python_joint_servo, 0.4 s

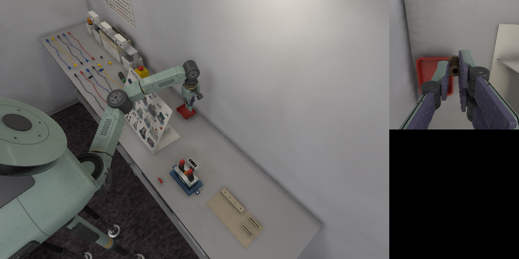R joints -39 105 81 67 79 104 65, 832 39 174, -1 -1 -100, -99 11 1, 10. Torso joints 611. Base. Camera 215 -531 1094, 45 39 -81, 68 -73 3
arm.servo_j([-0.677, 1.833, 1.414, 1.174, 1.372, 1.817, 1.139])
arm.gripper.move(0.010)
torso.move(0.611)
base.move(0.000, 0.000, 0.000)

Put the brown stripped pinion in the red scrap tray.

arm.servo_j([-0.619, 1.822, 1.466, 0.882, 1.438, 1.812, 1.389])
arm.gripper.move(0.000)
